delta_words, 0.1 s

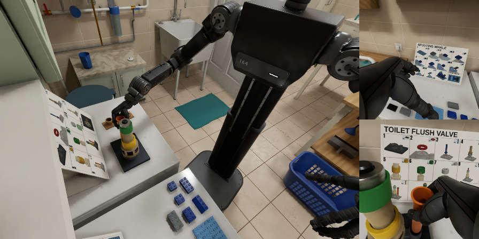R -210 585 504, 9 81 -58, -99 -1 -17, 6, tips 17 25 104, 14 48 104, 6 38 51, -9 36 47, -18 35 43. L 293 324 122, -59 77 25, 38 -1 92, 81, tips 13 10 103, 18 -89 104, 3 -90 105, -11 -90 102, -24 -88 86. Base. Camera 1581, 6 71 70, 100 -9 0

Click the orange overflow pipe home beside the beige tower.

R left 1 down 8 tipaway 0 close 6t493515495i501489496m500500502r500500500l500500500 L left 1 tipaway 0 B500500500
